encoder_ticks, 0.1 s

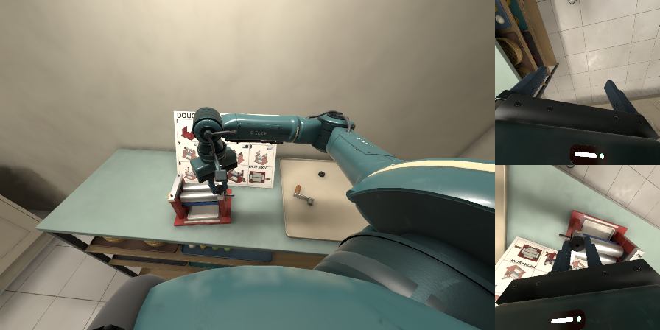R joints 73 38 -74 111 -100 99 -112, 415 -132 172, -1 0 -100, -4 100 0, 26. L joints 97 102 -84 129 -83 101 -123, 275 420 253, 0 0 -100, -50 87 0, 110. Torso joints 449. Base. Head -31 43. Camera 100 -42 562, 62 -38 -69, -52 -86 0
2881,2482,1201,3307,909,3175,770,26,3156,3212,1092,3514,1105,3197,651,110,449,0,0,2048,1695,2540

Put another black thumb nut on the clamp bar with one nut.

2879,2482,1199,3305,906,3173,768,0,3156,3212,1092,3514,1105,3197,651,110,449,0,0,2048,1695,2540
